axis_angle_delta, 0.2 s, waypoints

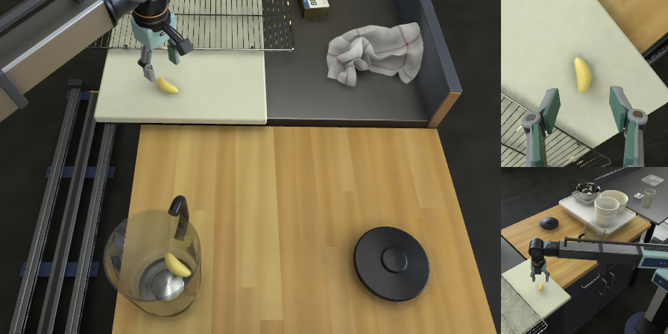R 645 -525 99, 0 0 -100, -73 68 0, 59. Base. Camera -13 -676 792, 50 -5 -86, -2 -100 5

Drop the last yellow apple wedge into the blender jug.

position: 0.1 0.0 -0.2; rotation: 0.02 -0.89 0.45 0.2
